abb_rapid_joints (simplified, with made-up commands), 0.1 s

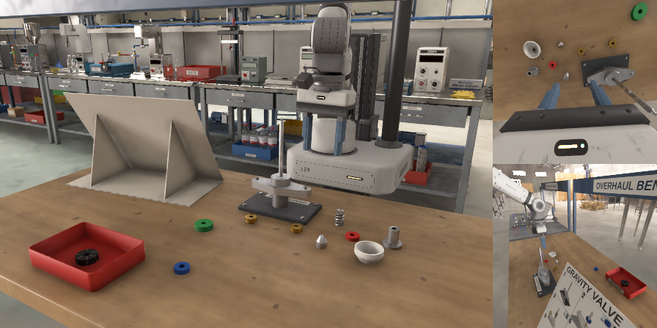R joints -17 13 113 -1 53 21, 496 131 188, 3 -1 -100, -6 -100 1, 60. Torso joints 505. Base. Camera 1275 421 420, -81 -50 -31, -52 85 -1
MoveAbsJ [-17.2,13.1,112.7,-1.5,52.9,21.4], v10, fine, tool0;
g_MoveTo 59.6;
Set_torso [505.0];
Set_base [0.0,0.0,0.0];

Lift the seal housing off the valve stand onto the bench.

MoveAbsJ [-19.2,11.1,115.7,-4.7,50.2,34.4], v150, fine, tool0;
Set_base [0.2,0.0,0.0];
